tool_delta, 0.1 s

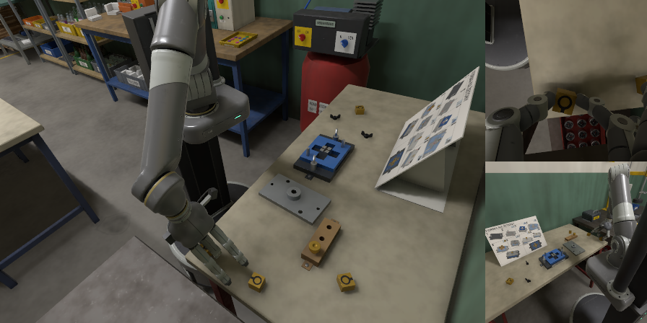R -165 678 435, 17 98 12, 69 -3 -72, 27, tips 0 -27 175, 30 114 165, 0 23 177, -30 113 167. Base. Camera 725, -7 66 75, 99 10 0

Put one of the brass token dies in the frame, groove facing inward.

R526518468499500505486t500519493i500492505m500473488r500493504 B500500500
